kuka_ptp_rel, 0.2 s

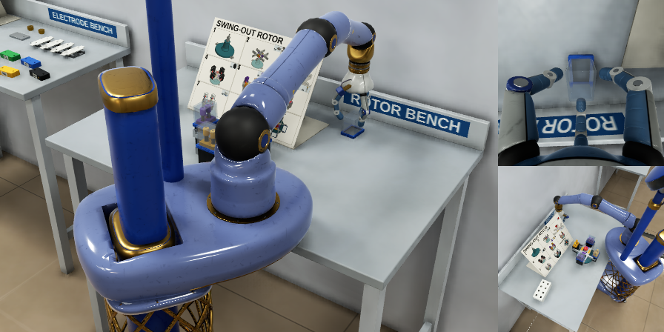R joints -38 67 3 46 -3 66 -49, 552 406 55, 0 1 -100, 0 100 1, 62, tips 0 -39 146, 34 20 147, -33 19 146. Torso joints 594. Base. Camera -309 -1078 943, 28 80 -53, 94 -34 -1

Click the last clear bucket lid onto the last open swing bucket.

PTP_REL {A1 0.00, A2 -0.13, A3 0.00, A4 0.41, A5 -0.01, A6 -0.28, A7 0.02}
GRIP(61.3)
SET_thumb({thumb_x 0.0, thumb_y 1.7, thumb_z 0.0})
SET_middle({middle_x 1.0, middle_y -0.5, middle_z 0.0})
